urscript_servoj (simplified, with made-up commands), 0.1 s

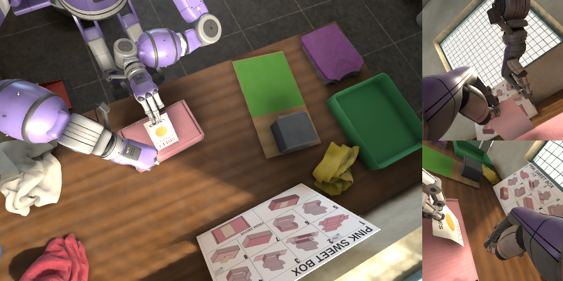R joints 133 34 -109 77 109 -44 -9, 642 -90 153, 0 0 -100, 68 73 0, 0, tips 16 48 122, 24 51 125, 6 49 124, -10 42 56. L joints 81 20 -79 119 144 94 -104, 549 -19 172, 81 3 -59, -59 -3 -81, 0, tips 16 -39 124, 24 -47 125, 6 -48 124, -10 -43 56. Torso joints 375. Base. Camera 823 -44 843, -20 20 -96, 47 88 8
right: servoj([2.3201, 0.5851, -1.9040, 1.3426, 1.9013, -0.7668, -0.1645])
right: rq_move(255)
right: set_thumb([0.016, 0.048, 0.122])
right: set_index([0.024, 0.051, 0.125])
right: set_middle([0.006, 0.049, 0.124])
right: set_ring([-0.010, 0.042, 0.056])
left: servoj([1.4193, 0.3453, -1.3795, 2.0853, 2.5074, 1.6353, -1.8097])
left: rq_move(255)
left: set_thumb([0.016, -0.039, 0.124])
left: set_index([0.024, -0.047, 0.125])
left: set_middle([0.006, -0.048, 0.124])
left: set_ring([-0.010, -0.043, 0.056])
set_torso([0.375])
set_base([0.000, 0.000, 0.0000])

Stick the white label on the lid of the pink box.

right: servoj([2.3195, 0.5823, -1.9094, 1.3552, 1.8894, -0.7567, -0.1460])
right: set_thumb([0.020, 0.079, 0.103])
right: set_index([0.018, 0.033, 0.115])
right: set_middle([0.004, 0.034, 0.114])
left: servoj([1.4069, 0.3525, -1.3839, 2.0695, 2.4955, 1.6171, -1.7921])
left: set_thumb([0.019, -0.073, 0.106])
left: set_index([0.017, -0.030, 0.116])
left: set_middle([0.004, -0.032, 0.114])
left: set_ring([-0.010, -0.043, 0.057])
